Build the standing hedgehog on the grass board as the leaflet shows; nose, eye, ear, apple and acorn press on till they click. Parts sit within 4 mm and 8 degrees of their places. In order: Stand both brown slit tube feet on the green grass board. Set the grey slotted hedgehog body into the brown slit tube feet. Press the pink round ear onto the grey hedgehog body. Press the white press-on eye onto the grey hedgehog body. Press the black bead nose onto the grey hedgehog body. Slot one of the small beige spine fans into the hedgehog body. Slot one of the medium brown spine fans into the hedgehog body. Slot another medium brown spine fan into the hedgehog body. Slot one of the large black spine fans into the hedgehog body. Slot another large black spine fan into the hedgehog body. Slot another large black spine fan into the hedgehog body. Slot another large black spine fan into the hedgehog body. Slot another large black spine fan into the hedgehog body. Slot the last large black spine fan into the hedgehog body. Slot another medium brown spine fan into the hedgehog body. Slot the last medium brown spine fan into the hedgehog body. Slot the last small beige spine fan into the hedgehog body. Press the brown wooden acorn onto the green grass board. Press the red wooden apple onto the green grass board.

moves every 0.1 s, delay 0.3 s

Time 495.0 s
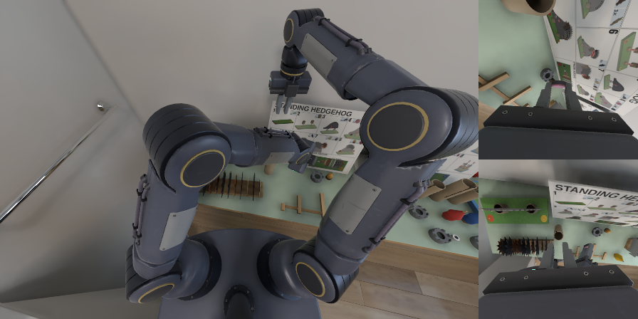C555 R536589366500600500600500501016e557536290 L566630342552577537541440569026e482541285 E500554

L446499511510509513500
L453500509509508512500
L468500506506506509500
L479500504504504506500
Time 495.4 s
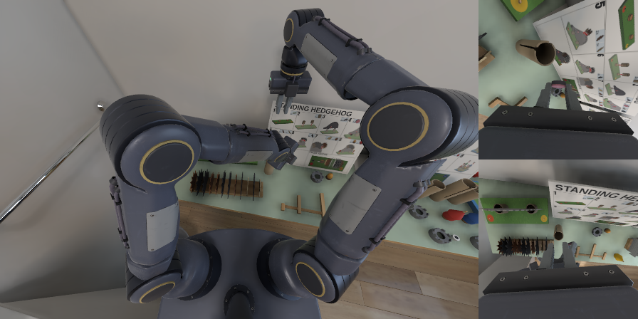C555 R536589366500600500600500501016e557536290 L546630347544579542559439554026e472537283 E500554

L479499505504504506500
L473499506505505507500
L461499510506507511500
L449500515508509515500
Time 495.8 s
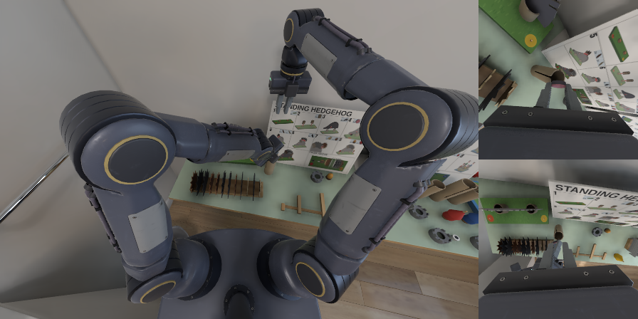C555 R536589365500600500600500501016e557536290 L532630350538581546570443543026e465534282 E500554

L442499520509511517500
L440500522509512518500
L440501524508512518500
L442501525507512518500
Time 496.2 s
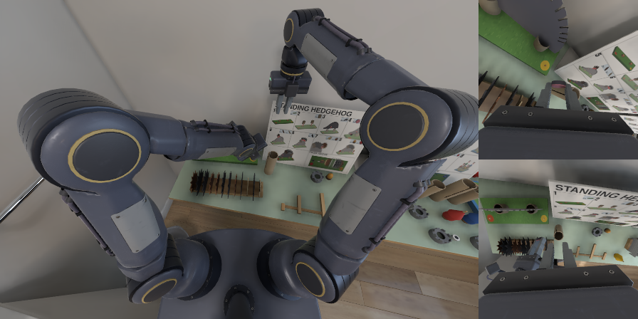C555 R536589366500600500600500501016e557536290 L514630355529582550584453528026e458533281 E500554

L442500526507511519500
L446499526507511518500
L451502525507510517500
L459506523506508514500
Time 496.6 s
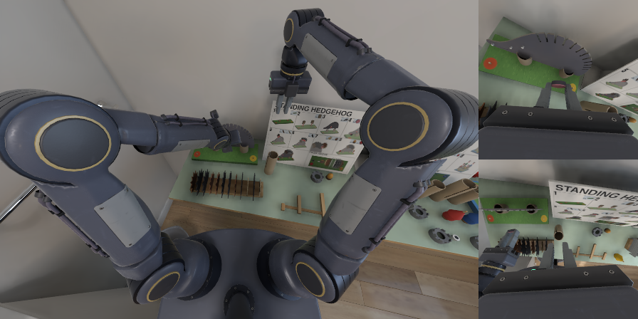C555 R536589365500600500600500501016e557536290 L488631366516582555597476506026e447533282 E500554

L477511518503505508500
L491513513
L499508507501500501500
hold
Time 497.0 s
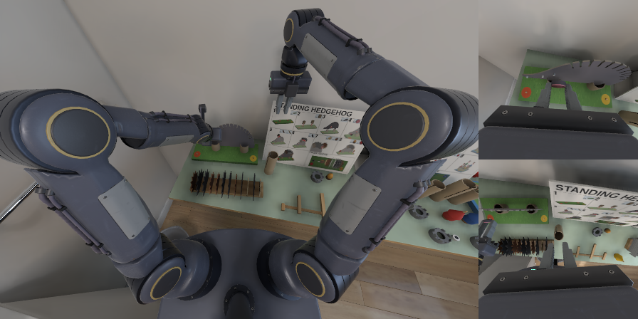C555 R536589365500600500600500501016e557536290 L468633377506579561600499491026e443534285 E500554

L501500498
hold
hold
hold
